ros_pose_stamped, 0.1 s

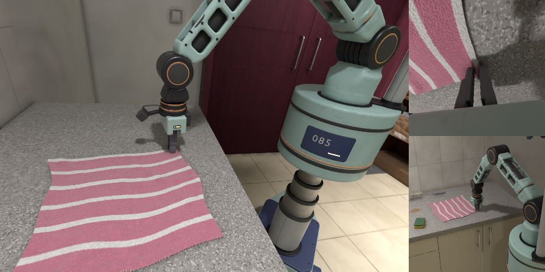R 524 -365 903, 0 0 -100, -59 -81 0, 9. Camera 919 -46 1242, -77 -43 -48, -53 84 10
pose: {position: {x: 0.5240, y: -0.3646, z: 0.9028}, orientation: {x: -0.950, y: 0.311, z: 0.000, w: 0.002}}
gripper: {position: 0.0093}

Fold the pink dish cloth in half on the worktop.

pose: {position: {x: 0.5249, y: -0.3619, z: 0.8974}, orientation: {x: -0.950, y: 0.311, z: 0.000, w: 0.002}}
gripper: {position: 0.0043}
